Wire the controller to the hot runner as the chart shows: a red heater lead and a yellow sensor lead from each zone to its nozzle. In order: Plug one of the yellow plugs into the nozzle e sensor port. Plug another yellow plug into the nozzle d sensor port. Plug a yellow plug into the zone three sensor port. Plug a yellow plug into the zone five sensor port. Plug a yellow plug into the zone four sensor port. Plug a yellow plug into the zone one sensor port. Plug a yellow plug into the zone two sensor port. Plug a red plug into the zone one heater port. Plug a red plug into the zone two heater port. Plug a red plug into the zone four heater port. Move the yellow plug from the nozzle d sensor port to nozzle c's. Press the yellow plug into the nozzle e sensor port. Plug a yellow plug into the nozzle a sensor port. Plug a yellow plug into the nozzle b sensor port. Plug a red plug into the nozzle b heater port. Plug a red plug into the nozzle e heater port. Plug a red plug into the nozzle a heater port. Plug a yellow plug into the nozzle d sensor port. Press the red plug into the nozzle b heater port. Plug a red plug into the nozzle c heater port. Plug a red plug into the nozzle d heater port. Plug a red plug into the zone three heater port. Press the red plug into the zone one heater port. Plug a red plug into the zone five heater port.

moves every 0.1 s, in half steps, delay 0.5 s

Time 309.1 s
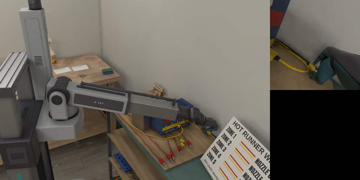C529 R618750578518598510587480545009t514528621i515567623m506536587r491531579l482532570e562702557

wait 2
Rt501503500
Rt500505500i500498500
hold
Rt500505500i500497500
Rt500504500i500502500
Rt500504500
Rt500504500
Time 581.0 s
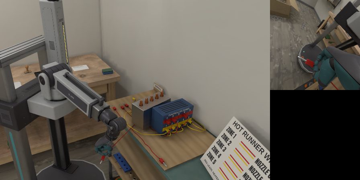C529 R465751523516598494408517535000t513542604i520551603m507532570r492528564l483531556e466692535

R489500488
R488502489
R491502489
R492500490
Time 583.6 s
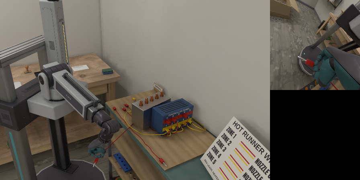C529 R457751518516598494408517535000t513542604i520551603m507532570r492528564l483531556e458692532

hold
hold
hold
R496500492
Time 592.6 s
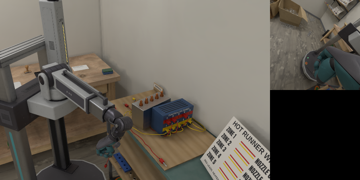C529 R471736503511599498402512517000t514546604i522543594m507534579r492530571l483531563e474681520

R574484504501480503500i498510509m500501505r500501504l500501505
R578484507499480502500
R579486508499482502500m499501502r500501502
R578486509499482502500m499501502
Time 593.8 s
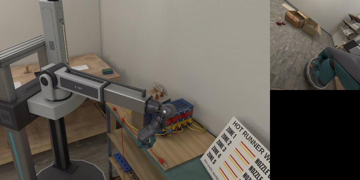C529 R521725508503600501403503475000t514545605i522544594m506536586r492532578l482532570e522674529

R572510532499468502500
R570512533500466500500
R561514534500466500500
R555516537500466500500
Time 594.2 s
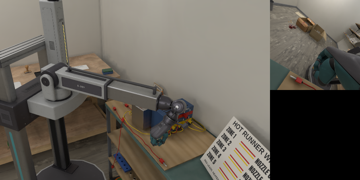C529 R535725513502600501409502458000t514545605i522544594m506536586r492532578l482533570e535674537

R549518535498468499500
R544522535498468499500
R539530539501466498500
R534538540501464498500
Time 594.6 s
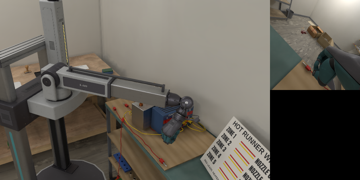C529 R553727521500600500425500434000t514545605i522544594m506536586r492532578l482533570e547676548

R529540539500466500500
R520532531500474500500
R511524522501482498500
R505512511
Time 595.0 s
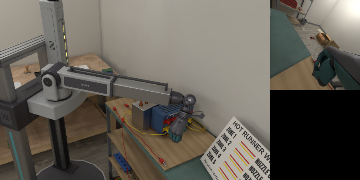C529 R564732529499600500444499417000t514545605i522544594m506536586r492532578l482533570e553680559

hold
hold
hold
hold
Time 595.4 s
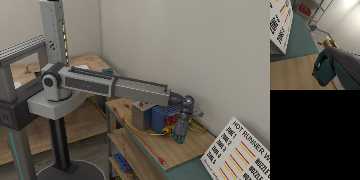C529 R570740537499600500464499407000t514545605i522544594m506536586r492532578l482533570e553687569

R498500496
R498498496
hold
hold
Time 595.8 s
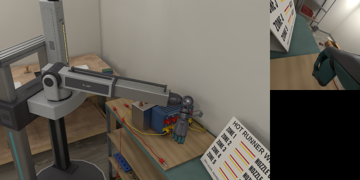C529 R570741538500600500466500406000t514545605i522544594m506536586r492532578l482533570e552688570

hold
hold
hold
hold
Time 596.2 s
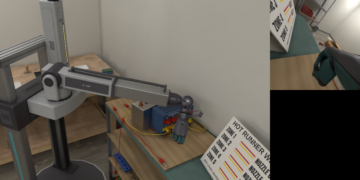C529 R570741538500600500466500406000t514545605i522544594m506536586r492532578l482533570e552688570

hold
hold
hold
hold
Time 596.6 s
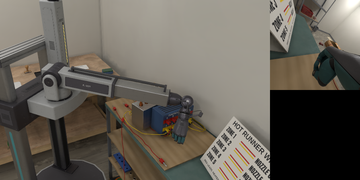C529 R570741538500600500466500406000t514545605i522544594m506536586r492532578l482533570e552688570

hold
hold
hold
hold
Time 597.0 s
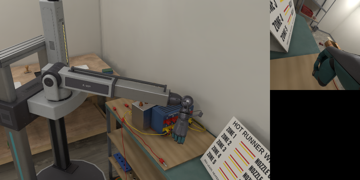C529 R570741538500600500466500406000t514545605i522544594m506536586r492532578l482533570e552688570

hold
hold
hold
hold
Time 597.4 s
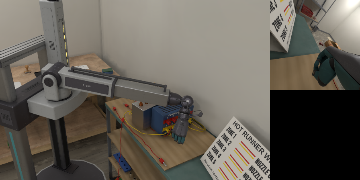C529 R570741538500600500466500406000t514545605i522544594m506536586r492532578l482533570e552688570

hold
hold
hold
hold
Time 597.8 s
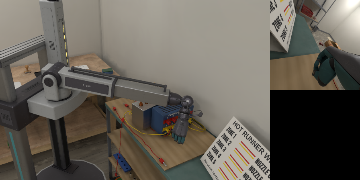C529 R570741538500600500466500406000t514545605i522544594m506536586r492532578l482533570e552688570

hold
hold
hold
hold
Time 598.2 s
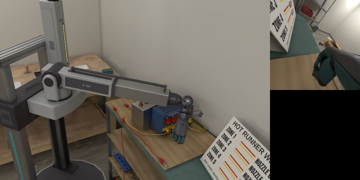C529 R570741538500600500466500406000t514545605i522544594m506536586r492532578l482533570e552688570

hold
hold
hold
hold
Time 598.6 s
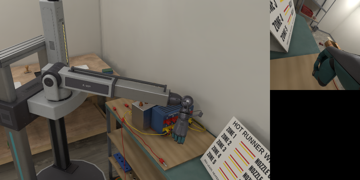C529 R570741538500600500466500406000t514545605i522544594m506536586r492532578l482533570e552688570

hold
hold
hold
hold
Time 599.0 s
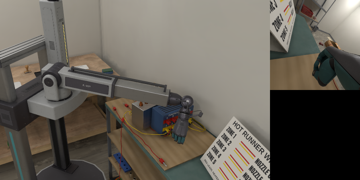C529 R570741538500600500466500406000t514545605i522544594m506536586r492532578l482533570e552688570

hold
hold
hold
hold
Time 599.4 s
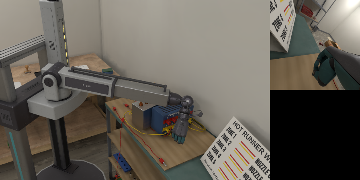C529 R570741538500600500466500406000t514545605i522544594m506536586r492532578l482533570e552688570

hold
hold
hold
hold
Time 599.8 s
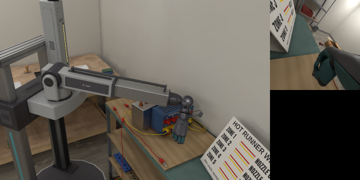C529 R570741538500600500466500406000t514545605i522544594m506536586r492532578l482533570e552688570

hold
hold
hold
hold
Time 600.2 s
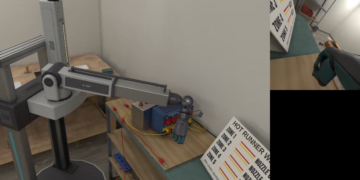C529 R570741538500600500466500406000t514545605i522544594m506536586r492532578l482533570e552688570

hold
hold
hold
hold
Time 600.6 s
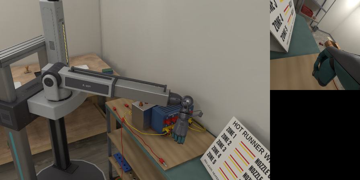C529 R570741538500600500466500406000t514545605i522544594m506536586r492532578l482533570e552688570

hold
hold
hold
hold
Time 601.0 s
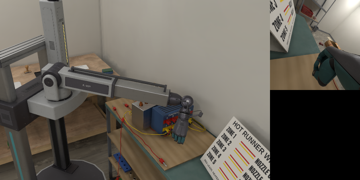C529 R570741538500600500466500406000t514545605i522544594m506536586r492532578l482533570e552688570

hold
hold
hold
hold
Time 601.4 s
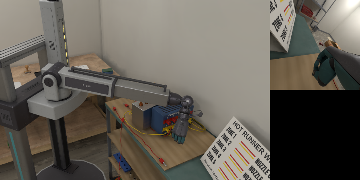C529 R570741538500600500466500406000t514545605i522544594m506536586r492532578l482533570e552688570

hold
hold
hold
hold
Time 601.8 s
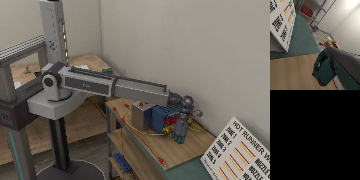C529 R570741538500600500466500406000t514545605i522544594m506536586r492532578l482533570e552688570

hold
hold
hold
hold
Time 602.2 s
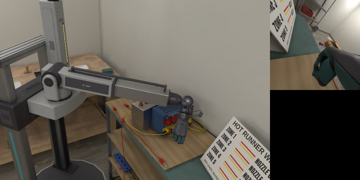C529 R570741538500600500466500406000t514545605i522544594m506536586r492532578l482533570e552688570

hold
hold
hold
hold
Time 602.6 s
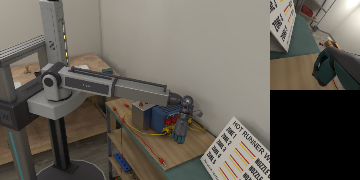C529 R570741538500600500466500406000t514545605i522544594m506536586r492532578l482533570e552688570

hold
hold
hold
hold
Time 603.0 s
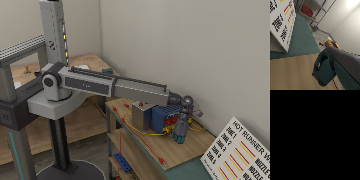C529 R570741538500600500466500406000t514545605i522544594m506536586r492532578l482533570e552688570

hold
hold
hold
hold
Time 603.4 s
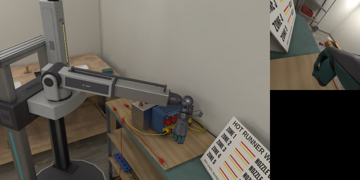C529 R570741538500600500466500406000t514545605i522544594m506536586r492532578l482533570e552688570

hold
hold
hold
hold
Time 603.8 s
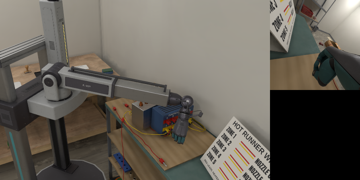C529 R570741538500600500466500406000t514545605i522544594m506536586r492532578l482533570e552688570

hold
hold
hold
hold
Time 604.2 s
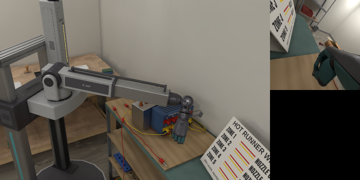C529 R570741538500600500466500406000t514545605i522544594m506536586r492532578l482533570e552688570

hold
hold
hold
hold
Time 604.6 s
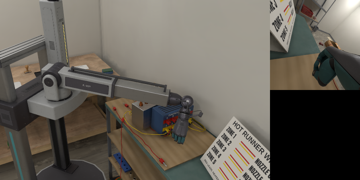C529 R570741538500600500466500406000t514545605i522544594m506536586r492532578l482533570e552688570

hold
hold
hold
hold
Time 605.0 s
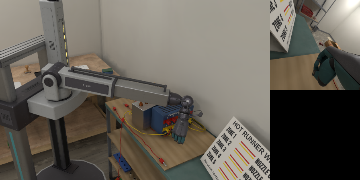C529 R570741538500600500466500406000t514545605i522544594m506536586r492532578l482533570e552688570

hold
hold
hold
hold
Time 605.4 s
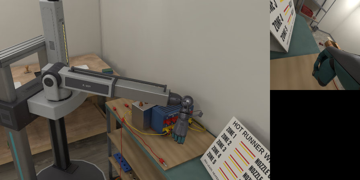C529 R570741538500600500466500406000t514545605i522544594m506536586r492532578l482533570e552688570

hold
hold
hold
hold
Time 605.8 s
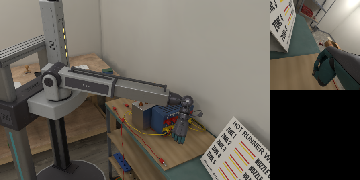C529 R570741538500600500466500406000t514545605i522544594m506536586r492532578l482533570e552688570

hold
hold
R493482500497498493500i498509508
R483460503496496488500t502493503i497514511
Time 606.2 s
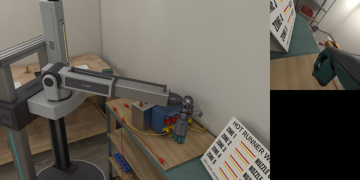C529 R570741538500600500466500406000t514545605i522544594m506536586r492532578l482533570e552688570

R474440506495494482500t500480508i494528518
R468432508493492478500t500469508i494532518
R464428510492492473500t500474505i495531511
R462432510493492471500i498518503
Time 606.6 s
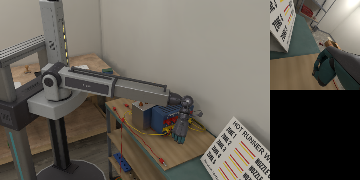C529 R570740538500600500466500406000t514545605i522544594m506536586r492532578l482533570e552688570

R461436512493492471500t501493499i499510501
R459440514493492471500t501497499
R456442516493492471500
R453444516493492471500
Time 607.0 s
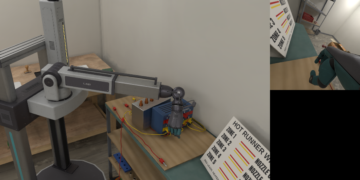C529 R565727540515599495471500404017t514521613i516571612m506536586r492532578l482533570e539678573

R453448519493492471500
R456454519495494472500
R465464515496496478500
R475476512497496483500
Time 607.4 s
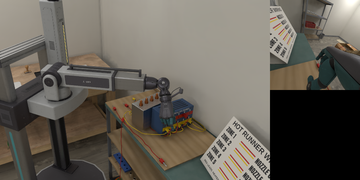C529 R556712543537592492477501403035t515511613i515585614m506536586r492532578l482533570e519669578

R488490504
hold
hold
R501500498
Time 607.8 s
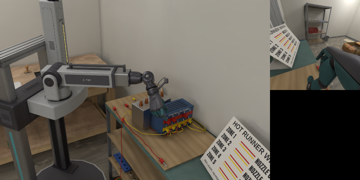C529 R548702547555583490482500402035t515510613i515585614m506536586r492532578l482533570e498664584

hold
Rt500498502i500503502
Rt501493505i500509505
Rt500486508i500514505
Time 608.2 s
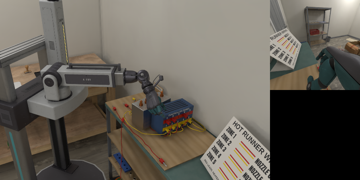C529 R545698549561579490484500401035t515510613i515585614m506536586r492532578l482533570e492663585

Rt499484507
Rt500488504i501510500
Rt502493501
Rt501497500
Rt499498500
